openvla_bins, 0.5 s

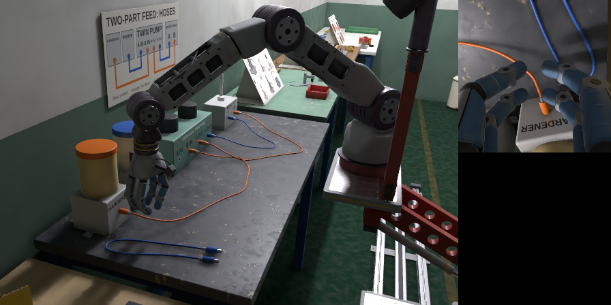R -207 133 1104, -5 91 40, -57 30 -76, 16, tips 18 -16 147, 18 16 147, -18 15 146, -18 -16 147. Base. Camera 654, 4 -92 -39

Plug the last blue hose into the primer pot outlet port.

149 134 120 123 196 155 32 128 128 128 128 128 128 128 128 128 128 128 128 128 128 128
